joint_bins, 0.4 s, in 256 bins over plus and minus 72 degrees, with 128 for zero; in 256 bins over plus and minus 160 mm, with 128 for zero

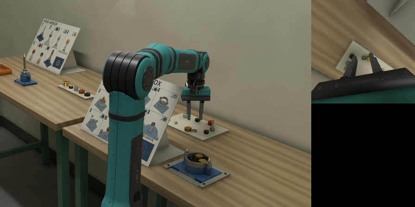R joints 37 -4 106 -3 79 -26, 490 -342 88, -5 -3 -100, 17 98 -4, 36. Base. Camera -1027 165 696, 92 -21 -33, -20 -98 5

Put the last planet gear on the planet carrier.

125 132 128 128 128 128 83 128 128 128
